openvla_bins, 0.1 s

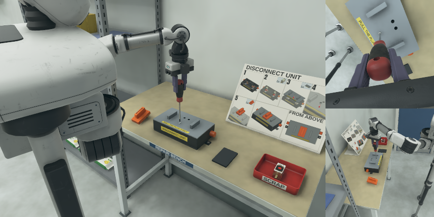R 71 -86 1004, 3 87 49, 84 -29 46, 31. Base. Camera 649, -3 -88 -48

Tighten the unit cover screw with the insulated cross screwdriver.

128 129 128 127 86 106 50 128 128 128
